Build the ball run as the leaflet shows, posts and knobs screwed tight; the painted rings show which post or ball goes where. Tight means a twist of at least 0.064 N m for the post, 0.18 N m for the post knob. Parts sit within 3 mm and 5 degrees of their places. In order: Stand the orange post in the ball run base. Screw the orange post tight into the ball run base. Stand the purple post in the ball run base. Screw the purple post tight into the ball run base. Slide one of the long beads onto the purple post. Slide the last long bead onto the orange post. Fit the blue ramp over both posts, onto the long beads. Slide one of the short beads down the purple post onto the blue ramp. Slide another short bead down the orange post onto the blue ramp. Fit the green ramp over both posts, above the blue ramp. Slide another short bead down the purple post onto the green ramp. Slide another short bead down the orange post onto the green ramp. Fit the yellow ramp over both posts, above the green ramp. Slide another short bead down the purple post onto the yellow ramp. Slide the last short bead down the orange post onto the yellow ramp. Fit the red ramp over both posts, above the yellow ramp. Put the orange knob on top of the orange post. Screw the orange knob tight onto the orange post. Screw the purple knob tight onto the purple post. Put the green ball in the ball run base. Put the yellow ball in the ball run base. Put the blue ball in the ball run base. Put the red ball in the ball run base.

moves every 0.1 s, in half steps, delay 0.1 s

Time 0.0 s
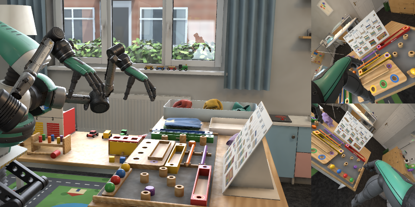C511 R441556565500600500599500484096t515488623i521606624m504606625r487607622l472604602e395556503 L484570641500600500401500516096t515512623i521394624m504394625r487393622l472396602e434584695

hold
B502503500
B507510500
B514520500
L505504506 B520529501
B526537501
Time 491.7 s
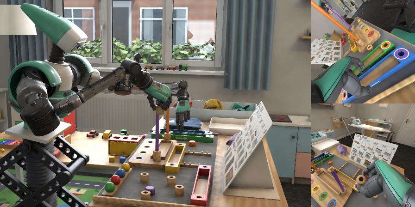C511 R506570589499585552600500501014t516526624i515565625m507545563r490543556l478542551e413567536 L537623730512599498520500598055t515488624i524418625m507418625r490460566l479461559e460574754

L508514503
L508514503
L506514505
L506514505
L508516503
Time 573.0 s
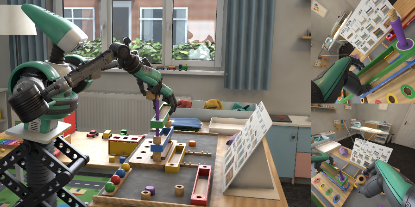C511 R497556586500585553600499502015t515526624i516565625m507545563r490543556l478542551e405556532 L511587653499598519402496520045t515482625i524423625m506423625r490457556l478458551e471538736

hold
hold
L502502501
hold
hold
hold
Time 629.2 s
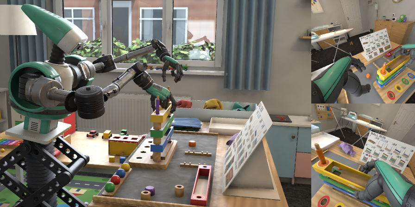C511 R511584649509593536598498481064t515507624i524586626m506586626r490542558l478540552e447560563 L521559713484587454409504541045t515484624i524423625m506423625r490460566l479461560e434547778

Rr500499505
Ri499500500l501499504
Rl500500502
Rr500500501l500500501
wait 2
Li500499500
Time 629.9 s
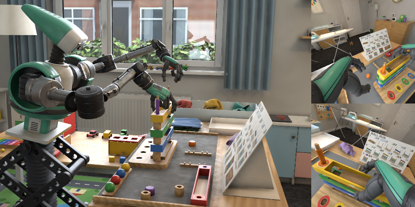C511 R511584649509593536598498481066t515506624i523587625m506587626r490540566l479539559e447560563 L521559713484587454409504541045t515484624i524423625m506423625r490460566l479461560e434547778

Lt500505501i499493501m499507497
Lt500515501i496483501m499524482
Lt500523500i494480500m499529467
Lt500522498i494484499m500522457
Lt500514497i495488497m501510473
Lm501501487
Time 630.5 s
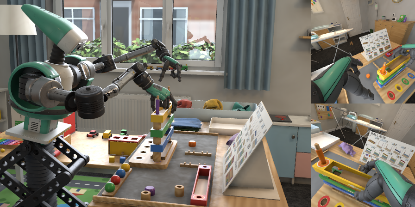C511 R511584649509593536598498481066t515506624i523587625m506587626r490540566l479539559e447560563 L521559713484587454409504541066t515508624i517399625m505456583r490460566l479461560e434547778

Lm501500495
Lt500501500m500500496
hold
hold
hold
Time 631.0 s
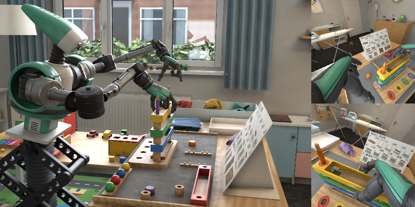C511 R511584649509593536598498481066t515506624i523587625m506587626r490540566l479539559e447560563 L521559713484587454409504541072t515512623i515394624m506456574r490460566l479461560e434547778

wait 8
R503502502 Li500502501
R502490504 L503504502t500494502i500512502
R504476505 L506506502501502498500t500489502i500517502
R505452506 L509510502501506498500t500489501i500514500
R509434504500502500500 L512514501501508498500t500489500i500510500
R522430484500504500500 L513518500502510497500t500491499i500504500
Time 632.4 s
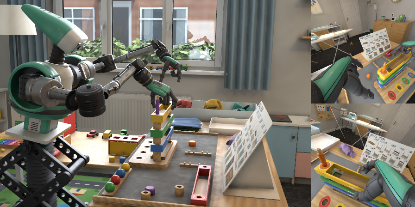C511 R511578650509593536598498481066t515506624i523587625m506587626r490540566l479539559e448558564 L521559713484588455410505543054t515502625i515411626m506456574r490460566l479461560e435547778

R536434462501508498500 L515520496504512495500t500490500i500505500
R544436448501510498500e485468476 L519522494506514495500t500491500i500504500
R542440444503512500500 L522526494506516495500t500496500i500504500
R535466436503516500500 L525532494506518492500t500497500
R527496428501518498500 L528532493507522490500i500503500r500500499
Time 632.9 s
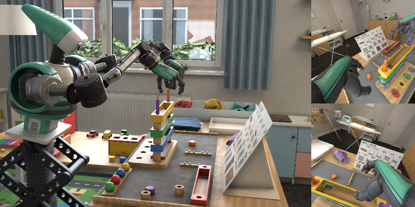C511 R519559638513592537596498472066t515506624i523587625m506587626r490540566l479539559e447549563 L525565712482591462417507555036t515489625i515419626m506456574r490460566l479461560e441547775

R523516420501522498500 L532536491507524490500t500494499i500507499m500500498r500499498l500500498
R521520416503522500500 L536538489508526489500t500501500i500501500m501500500r500499500l500500499
R517522413503522500500e455512447 L537544490510528490500t500501500i500497500m500500501r500500501l500500501
R517522413502522497500e452510447 L536544492511528488500t500502500m500500501l500500501
R517522413502522497500e453512453 L536542492510528487500
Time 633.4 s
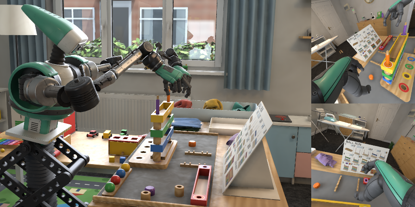C511 R524562618520591536590497456066t515506624i523587625m506587626r490540566l479539559e441552554 L532573709483594472431509572033t515487624i515422625m507456574r490459566l479461559e449547769

R517526413503522500500e454514458 L536542492510528487500
R512532417503524500500 L535546486511530488500
R503546422503526500500 L532552481511530488500
R498556429502526497500 L527562470510528490500
R497560433502526497500 L523566462510528490500
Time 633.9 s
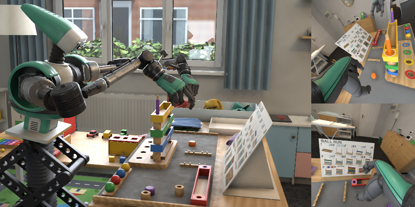C511 R527569595529590533578498438066t515506624i523587625m506587626r490540566l479539559e432556546 L540585706488598485454508588034t515487624i515420625m506456574r490460566l479461560e459549759

R498564436503526500500 L519570457510528487500
R498566439503528500500 L521570458510528487500e525512464
R497566438504528498500e456514475 L520570460508526489500e525510459
R497566433504528498500e454510475 L520568463510524490500
R495562429502526497500e454508478 L518560466507520490500
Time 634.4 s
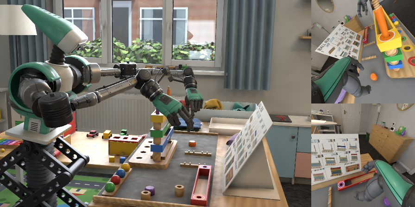C511 R526586577538588528561498421066t515506624i523587625m506587626r490540566l479539559e423562540 L545603696495600496478503598034t515487624i515420625m506456574r490460566l479461560e468555747

R493572430503526500500e457514481 L514560471505516494500
R493570432503526500500 L510554480502508497500
R495568436503522500500 L505550486
R495572444500514500500 L503546492
R495576454 L505538494500500500500
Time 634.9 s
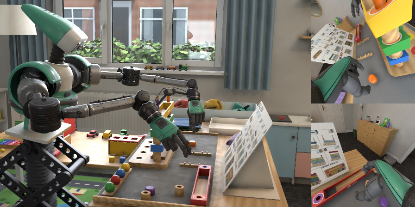C511 R524603558545587521541500409066t515506624i523587625m506587626r490540566l479539559e416566537 L548617689500600500490500599034t515487624i515420625m506456574r490460566l479461560e471560738

R495578456 L506530495
R495570459 L506526495
R498552469 L506518499
R499532482 L504512501
R500516493
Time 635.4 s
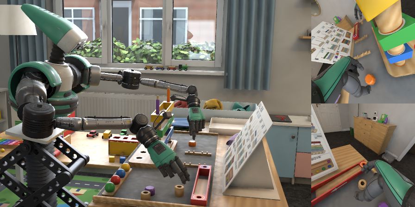C511 R522621546546587519539500408066t515506624i523587625m506587626r490540566l479539559e411570536 L548624687500600500490500599034t515487624i515420625m506456574r490460566l479461560e472564736

hold
hold
L506504502
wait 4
R502506501t500503500i500497500m500497499 L506508502
R502510501t500509500i500492500m500491499 L506512502
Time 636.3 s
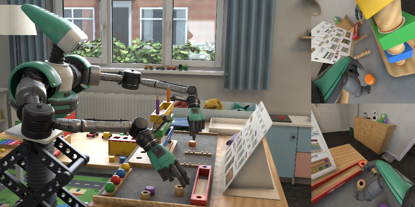C511 R522622546546587519539500408066t515506624i523587625m506587626r490540566l479539559e410570536 L548624687500600500490500599034t515487624i515420625m506456574r490460566l479461560e472564736

R501518498t500503500i500499500m500499500 L503518502
R501522498t500507500i500497500m500497500r500500499l500500499 L503524502
R500528500t500503500i500496500m500496500r500500501l500499500 L505528504
R500528500t500504500m500495500r500500501l500500501e491498496 L506528502
R503528500t499500500i501500500m500499500l500500501 L504528501
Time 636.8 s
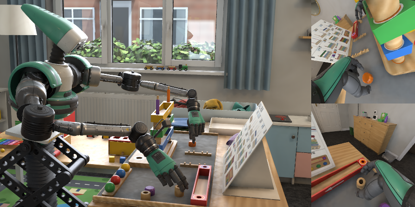C511 R521627545546587519539500408050t515515624i523580625m506579625r490540566l479539559e410571536 L548629687500600500490500599034t515487624i515420625m506456574r490460566l479461560e472566735

R503524500t500505500i500498500m500498500r500500499l500500499 L504526501
R502520501500500500500t500501500i500498500r500500499l500500499 L506520502
R502512501t500502500 L506514502
Rt500499500
R503504502r500500501l500500501
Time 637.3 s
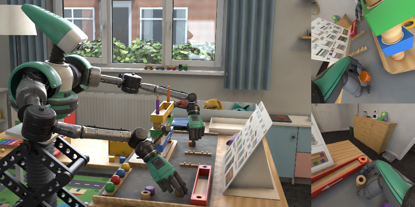C511 R522632545546587519539500408045t515517624i524577626m506577625r490540566l479539559e411572536 L548633687500600500490500599034t515487624i515420625m506456574r490460566l479461560e472568733

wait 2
L504504501
hold
Rt500503500i500497500m500497500 Lt500496500i500503500
Rt500505500i500495500m500495500 L506504502t500494500i500505500
Rt500505500i500495500m500495500
Rt500504500i500495500m500495500 Lt500496500i500505500
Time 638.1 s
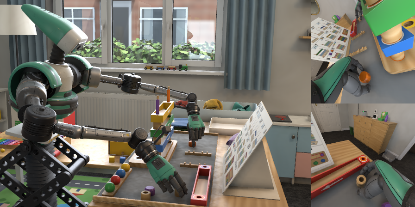C511 R522632545546587519539500408037t515521624i524573626m506572625r490540566l478539560e411572536 L548633687500600500490500599027t515482624i515424625m506456574r490460566l479461560e472568733

Rt500504500i500495500m500495500 Lt500497500i500505500
Rt500504500i500495500m500495500 Lt500497500i500505500
Rt500504500i500495500m500495500 Lt500497500i500505500
Rt500505500i500494500m500495500 Lt500496500i500505500
Rt499500500i500497500m500501500 Lt500496500i500502500
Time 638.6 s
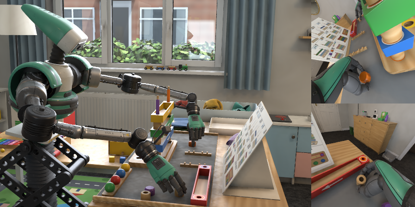C511 R522632545546587519539500408027t515524625i524566626m506566626r490540566l478539560e411572536 L548633687500600500490500599021t515479624i515430626m506456574r490460566l479461560e472568733

Rt500505499i500498499m500498499r500500499l500500499 Lt500498499i500503499r500500499
Rt500510497i499497498m500496498r500500497l501500498 Lt500494499i500507498m500500498r500500498l500500498
Rt501514497i499495498m500494498l501500497 Lt501489498i501512497m500500497r500500497
Rt501512497r500500497 Li501510498m500500497r500500497l501500497
Ri499494499r500500497l501500497 Lt501489498i502511498m500500497r500500497
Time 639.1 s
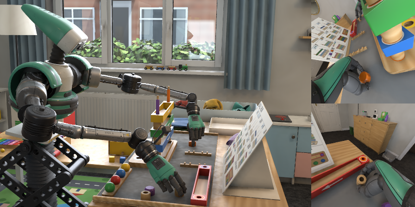C511 R522632545546587519539500408025t515526624i524566625m506566625r490540563l479539557e411572536 L548633687500600500490500599019t515477624i515431625m506456572r490460564l479461557e472568733

Rr500500497 Lm500500497r500500497l501499497
Rr500500497l500500498 Lm500500497r500500497
Rr500500497l500500498 Lm500500497r500500497l500500498
Lm500500497r500499497l500500498
Rr500501497l500501498
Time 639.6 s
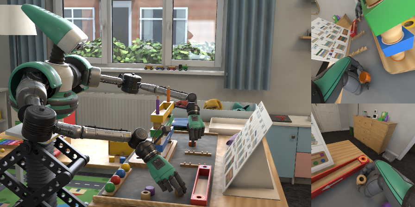C511 R522632545546587519539500408025t515526624i523566626m506566625r490540559l479539554e411572536 L548633687500600500490500599019t515477624i516432625m506456567r490460560l479460554e472568733

R500498503 L506498502m500500497r500499498l500499498
R500492503 L505488504
R500478503r500501499l500501499 L506470505
R498464506 L507452508m500499498r500499499l500499499e498464523
R497446510500498500500 L505436514500498500500
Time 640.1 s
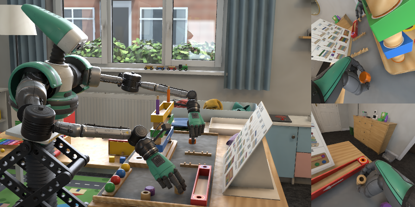C511 R521628545546587519539500408025t515526624i523566626m506566625r490541557l479540552e410572536 L548629687500600500490500599019t515477624i516432625m506456564r490459557l479459552e472567734

R496432515500494500500r499501499l500501499 L498434526500490500500
R495420524500488500500 L495432536500482500500t501489498r499499499
R489416534500480500500 L495436544500478500500
R487416545500474500500e469464484 L493438547499478502500
R485418546502474501500e470464487 L493440547499478502500e467462555
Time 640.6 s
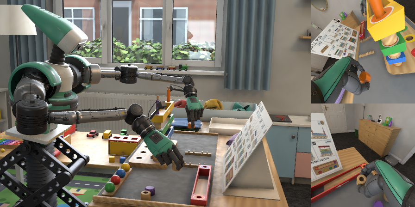C511 R519608551544586524549499413025t515526624i523566626m506566625r490542556l478542551e407566534 L546610695500600501477499597019t515477624i516432625m506455562r490457556l478458551e468558747

R487418545500474503500 L493442547499476502500e466460549
R485416544499472502500 L492440544500476500500
R484418548500472500500 L489442544500476500500
R483420552500474500500 L489438544500476500500
R485428561502474501500 L487440540499476502500
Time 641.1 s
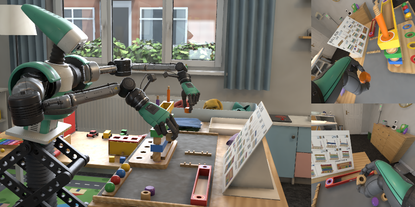C511 R514586564537587534568500427025t515526624i523566626m506566625r490542556l478542551e404559532 L543594707501600500456500590019t515477624i516432625m506455562r490457556l478458551e459550759

R486434569502474501500 L485446534499474502500
R486438572500476500500 L484450525502472501500
R483440572500476500500 L480452520502470501500
R482440571500474500500 L478454516499468502500
R483438572500474500500 L479454514499468502500e468480523
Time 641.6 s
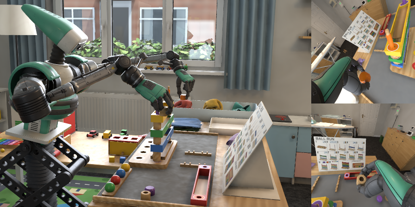C511 R508567584528586542584499446025t515526624i523566626m506566625r490542556l478542551e409556533 L537578714500600500432500573019t515477624i516432625m506455562r490457556l478458551e448545769

R485442576500478503500 L481452516500468500500e471480518
R489448579502480501500 L480452517500468500500e472482514
R492464581500486500500 L478454516500468500500
R495482581 L476456515502470501500
R498494576e528488513 L478452516502470501500
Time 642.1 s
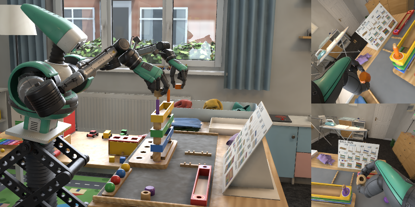C511 R504555604521587545591500459025t515526624i523566626m506566625r490542556l478542551e420552538 L530564718501600500414500551019t515477624i516432625m506455562r490457556l478458551e441542773

R501504568 L480454517499470502500e486486505
R505508551 L484464515499476502500e488484503
R506504532 L490474510500484500500
R505506516 L495490506502492501500t501491498i500509498
Lt501494499i500505499m500500501
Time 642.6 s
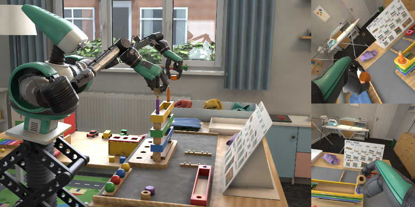C511 R504555615521587545591500459025t515526624i523566626m506566625r490542556l478542551e427550542 L526555721500600500406500533019t515477624i516432625m506455562r490457556l478458551e439540775

Lt501495499i500504499m500500502r500500501l500500501
Lm500501503r500501502l500501502
Lr500501502
Lt500496499m500500502r500500502l501501502
hold
hold
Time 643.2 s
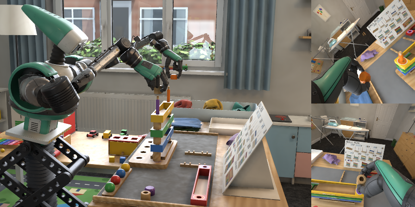C511 R504555616521587545591500459025t515526624i523566626m506566625r490542556l478542551e427550542 L526555721500600500406500534020t516478624i515431625m506456566r490458559l479460554e439540774

R503504502
R503506502498500499500
R503508502497500498500
R503510502496500495500
R502512501
R502514501
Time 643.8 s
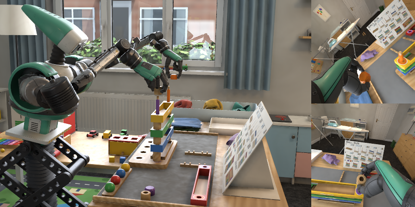C511 R504557616523587544591497459025t515526624i523566626m506566625r490542556l478542551e427551542 L526555721500600500406500534020t516478624i515431625m506456566r490458559l479460554e439540774

R502514501
R503514502
R503512502
R503512502
R503512502 Lt499495499m500500501
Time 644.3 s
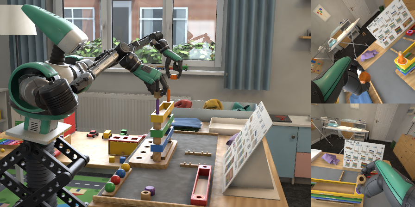C511 R504560615523587544591496459025t515526624i523566626m506566625r490542556l478542551e426552541 L526555721500600500406500534020t516478624i515431625m506456566r490458559l479460554e439540774

R503512502
R503512502
R503512502
R503512502
R503514502
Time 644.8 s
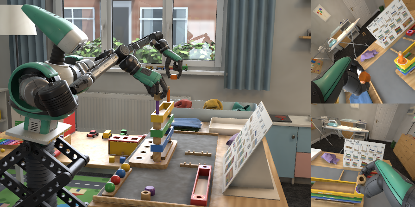C511 R504562615523587544591496459025t515526624i523566626m506566625r490542556l478542551e426553541 L526555721500600500406500534020t515478624i515431625m506456567r490458559l479460554e439540774

R503514502
R502510501
hold
R503502502
hold
